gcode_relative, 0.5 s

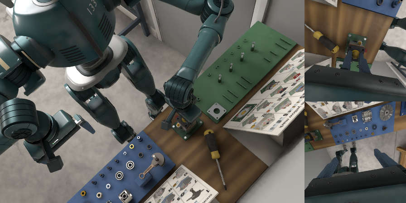R 348 -229 298, 0 0 -100, 0 -100 0, 110. L 440 70 89, 0 0 -100, -100 0 0, 21. Base. Camera 692 -94 888, -42 14 -89, 66 72 -20

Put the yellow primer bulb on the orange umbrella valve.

T2 G91 G1 X0.0 Y0.0 Z0.0 A0.0 B0.0 C0.0 S57.5
